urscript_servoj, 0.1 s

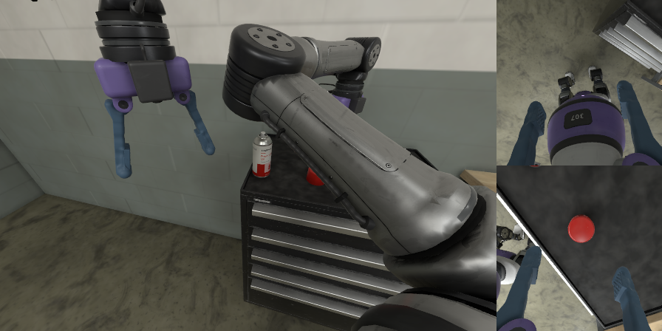R joints 115 -14 93 96 66 91 99, 414 -511 170, 0 0 -100, 0 -100 0, 100. L joints 125 2 -87 82 -55 98 -96, 372 -62 268, 0 0 -100, 0 -100 0, 100. Torso joints 255. Camera 117 -45 404, 72 -42 -56, -51 -86 0
servoj([1.9997, -0.2491, 1.6226, 1.6679, 1.1495, 1.5879, 1.7313]) # right
rq_move(0) # right
servoj([2.1851, 0.0284, -1.5252, 1.4294, -0.9669, 1.7050, -1.6836]) # left
rq_move(0) # left
set_torso([0.255])

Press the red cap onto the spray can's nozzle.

servoj([1.9172, -0.2525, 1.6773, 1.6795, 1.2393, 1.5188, 1.7417]) # right
